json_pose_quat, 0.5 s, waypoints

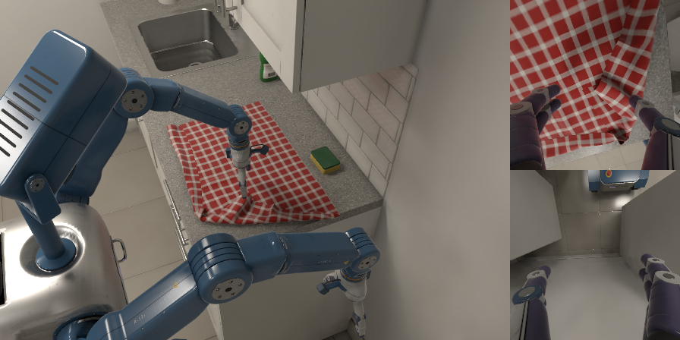R 659 -224 1015, 0 0 -100, 0 100 0, 126, tips 0 -75 146, 12 74 147, -12 74 147. L 590 277 994, 5 -5 -100, -37 -93 3, 100, tips 0 59 146, 12 -58 147, -12 -58 147. Camera 253 -686 2095, 25 65 -72, 93 -38 -2
{"right": {"position": [0.659, -0.224, 1.015], "rotation": [0.002, 0.000, -1.000, 0.000], "gripper": 0.126, "thumb": [0.000, -0.075, 0.146], "index": [0.012, 0.074, 0.147], "middle": [-0.012, 0.074, 0.147]}, "left": {"position": [0.590, 0.277, 0.994], "rotation": [0.021, 0.981, -0.190, 0.028], "gripper": 0.100, "thumb": [0.000, 0.059, 0.146], "index": [0.012, -0.058, 0.147], "middle": [-0.012, -0.058, 0.147]}}

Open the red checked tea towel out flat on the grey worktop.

{"right": {"position": [0.659, -0.225, 1.014], "rotation": [0.000, 0.000, -1.000, 0.000]}, "left": {"position": [0.586, 0.281, 0.993], "rotation": [0.016, 0.981, -0.191, 0.022], "gripper": 0.101, "thumb": [0.000, 0.060, 0.146], "middle": [-0.012, -0.059, 0.146]}}
